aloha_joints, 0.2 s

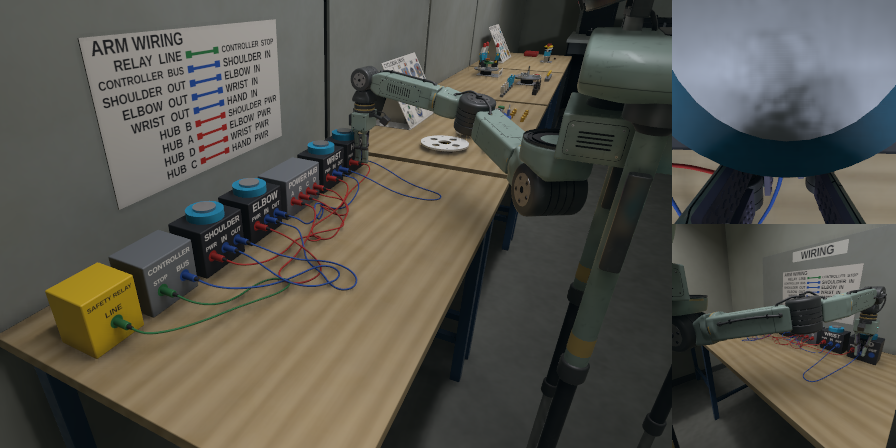R joints 57 100 -88 51 97 -98 -7, 797 -349 56, 0 0 -100, 2 -100 0, 12. Torso joints 617. Base. Camera 203 959 547, 42 -78 -46, -88 -47 0
[1.001, 1.744, -1.535, 0.891, 1.687, -1.712, -0.121, 0.10, 0.617, 0.000, 0.000, 0.000]

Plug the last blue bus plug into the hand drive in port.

[1.004, 1.747, -1.535, 0.898, 1.683, -1.707, -0.118, 0.25, 0.617, 0.000, 0.000, 0.000]
